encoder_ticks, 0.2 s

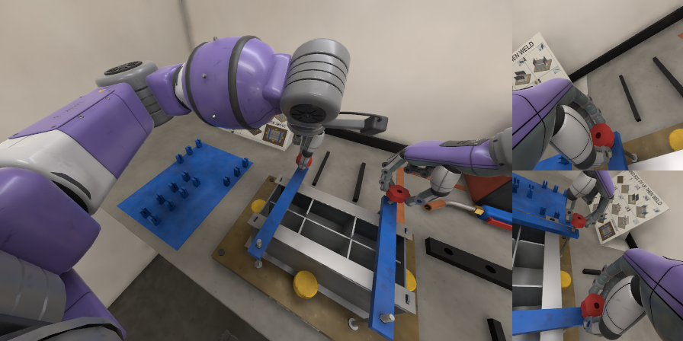R joints 101 47 -57 112 83 -75 2, 497 -89 163, -1 0 -100, 53 85 0, 28, tips 15 25 124, 25 67 126, 6 68 125, -10 43 56. L joints 117 41 -78 125 56 -102 89, 493 104 164, 0 1 -100, -98 -21 0, 28, tips 15 -24 124, 23 -67 125, 6 -68 126, -10 -43 56. Torso joints 377. Base. Camera 172 42 436, 60 36 -71, 52 -85 0
3192,2584,1402,3326,2995,1193,2073,28,15,25,124,25,67,126,6,68,125,-10,43,56,3380,2510,1164,3469,2687,885,3062,28,15,-24,124,23,-67,125,6,-68,126,-10,-43,56,377,0,0,2048

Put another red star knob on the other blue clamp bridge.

3187,2585,1401,3327,2992,1197,2072,13,16,41,119,23,60,124,6,60,122,-10,43,56,3374,2510,1161,3470,2680,888,3064,13,16,-41,120,22,-59,123,6,-59,122,-10,-43,56,377,0,0,2048
